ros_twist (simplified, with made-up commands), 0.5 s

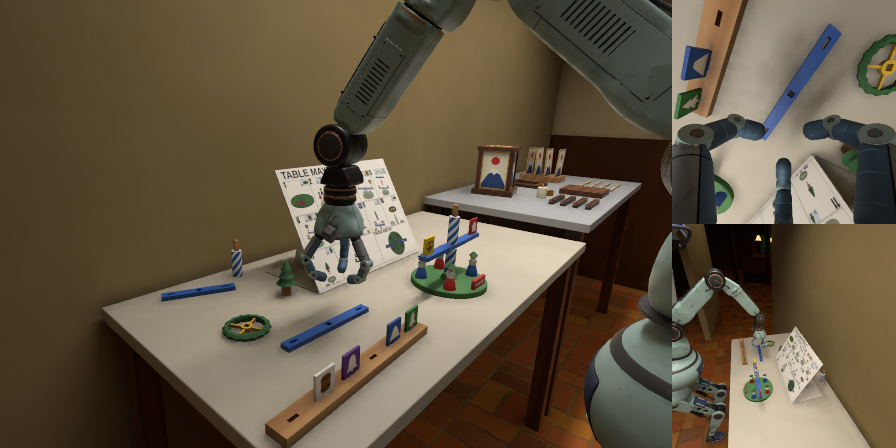R 464 74 90, 0 -1 -100, 100 3 0, 46, tips 0 -31 132, 27 15 132, -27 15 132. Base. Camera -11 609 393, 65 -72 -26, -74 -68 2

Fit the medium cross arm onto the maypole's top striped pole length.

twist: {linear: {x: 0.011, y: 0.052, z: -0.024}, angular: {x: 0.00, y: 0.00, z: -0.05}}
gripper: {position: 0.047}
thumb: {thumb_x: 0.000, thumb_y: 0.000, thumb_z: 0.000}
index: {index_x: 0.000, index_y: 0.000, index_z: 0.000}
middle: {middle_x: 0.000, middle_y: 0.000, middle_z: 0.000}
cmd_vel: {linear: {x: 0.000, y: 0.000}, angular: {z: 0.000}}
